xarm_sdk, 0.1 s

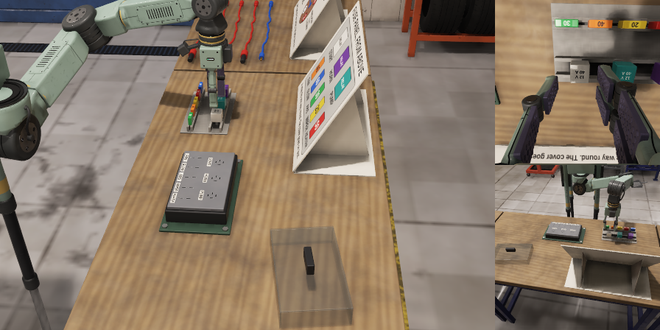R 687 205 973, 0 -1 -100, 9 100 -1, 46. Base. Camera 771 -1219 1757, 0 82 -58, 100 -1 -2
arm.set_servo_cartesian([687.4, 204.6, 973.0, -179.7, -0.2, 174.9])
arm.set_gripper_position(324)
base.move(0.0, 0.0, 0.0)

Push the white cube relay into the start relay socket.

arm.set_servo_cartesian([691.2, 206.2, 972.0, -180.3, 0.2, 174.4])
arm.set_gripper_position(325)
